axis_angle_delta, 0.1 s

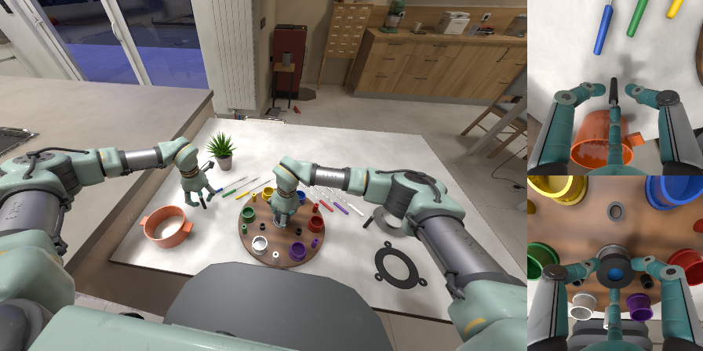R 470 0 64, 1 0 -100, -46 -89 0, 48, tips 0 -31 145, 28 17 146, -28 16 145. L 493 325 71, 0 0 -100, 11 -99 0, 34, tips 0 25 147, 22 -12 146, -22 -12 147. Base. Camera 107 15 666, 68 11 -73, 16 -99 0

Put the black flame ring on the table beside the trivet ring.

right position: -0.2 -0.3 0.1; rotation: -0.77 0.64 -0.02 0.2; gripper: 3.4; thumb: 0.0 2.8 -1.3; index: -3.4 -2.1 -2.0; middle: 3.4 -1.9 -2.0
left position: 0.0 0.0 0.0; gripper: 3.4; thumb: 0.0 0.0 0.0; index: 0.1 -0.1 0.0; middle: -0.1 0.0 0.0
base: 0.0 0.0 0.0
